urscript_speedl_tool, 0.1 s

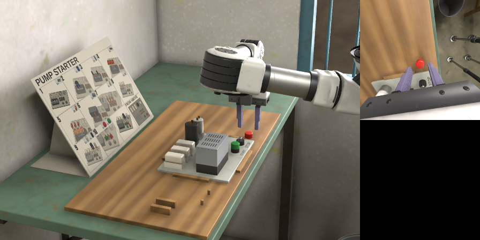R 184 736 1598, 0 100 0, 93 0 -36, 40. Camera 791, -1 41 91, 100 3 0

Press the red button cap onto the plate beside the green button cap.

speedl(in_tool([-0.002, 0.000, 0.069, 0.00, 0.00, 0.00]), a=5)
rq_move(163)
